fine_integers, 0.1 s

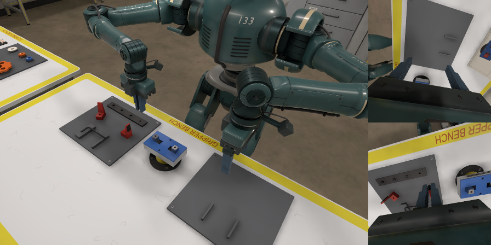R 377 -156 913, 0 0 -100, 0 100 0, 8. L 429 225 982, 1 0 -100, 100 0 1, 85. Base. Camera 825 345 1459, -60 -42 -68, -59 80 3
37724,-15644,91284,-16,-31396,6,837,42921,22539,98212,22152,22227,91,8514,0,0,0

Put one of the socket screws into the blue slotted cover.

39557,-12618,92078,-9,-31402,5,15,42936,22546,98208,22151,22223,83,8514,-4,-3,0
